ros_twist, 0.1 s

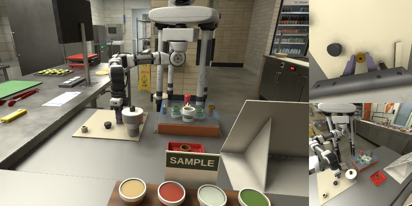R 748 -124 16, 0 0 -100, -96 -28 0, 28. Base. Camera 1449 338 418, -87 -35 -36, -38 93 1

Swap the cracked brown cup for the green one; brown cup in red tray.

twist: {linear: {x: 0.000, y: 0.000, z: 0.049}, angular: {x: 0.00, y: 0.00, z: 0.00}}
gripper: {position: 0.018}
cmd_vel: {linear: {x: 0.000, y: 0.000}, angular: {z: 0.00}}
